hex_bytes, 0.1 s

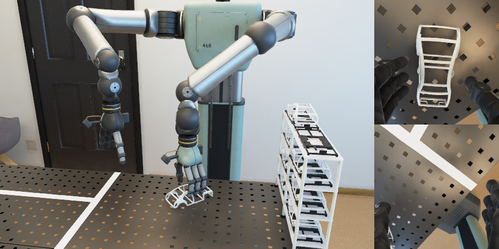R -254 455 1018, -1 100 0, -52 0 86, 126, tips 0 -76 145, 23 74 147, 0 74 147, -23 74 147. L 1 537 931, 0 100 0, -52 0 85, 78, tips 0 49 145, 23 -47 147, 0 -47 146, -23 -47 146. Camera 594, 0 33 94, 100 0 0

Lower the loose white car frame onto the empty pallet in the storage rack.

8008008008008008000008008008008008008008008008008008008007F68008578008008006AB8007F480080080080080080D80080080D800
